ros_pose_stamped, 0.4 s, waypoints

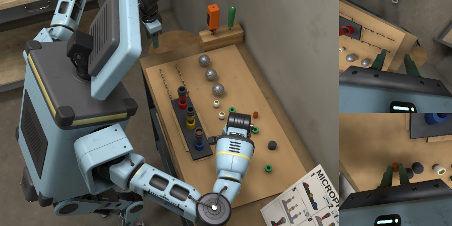R 467 -330 55, 0 -1 -100, 9 100 -1, 18. L 421 198 209, 0 0 -100, 1 100 0, 50. Base. Camera 23 -818 1291, 22 52 -83, 88 -48 -6
right_pose: {position: {x: 0.4669, y: -0.3301, z: 0.0553}, orientation: {x: -0.045, y: -0.999, z: 0.003, w: 0.000}}
right_gripper: {position: 0.0181}
left_pose: {position: {x: 0.4207, y: 0.1982, z: 0.2090}, orientation: {x: 0.007, y: 1.000, z: 0.001, w: 0.001}}
left_gripper: {position: 0.0499}
base: {forward: 0.0000, left: 0.0000, turn_left: 0.000}

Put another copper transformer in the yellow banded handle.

right_pose: {position: {x: 0.4672, y: -0.3299, z: 0.1003}, orientation: {x: -0.045, y: -0.999, z: 0.003, w: 0.000}}
right_gripper: {position: 0.0000}
left_pose: {position: {x: 0.4206, y: 0.1983, z: 0.2090}, orientation: {x: 0.007, y: 1.000, z: 0.001, w: 0.001}}
base: {forward: -0.0001, left: 0.0001, turn_left: 0.000}
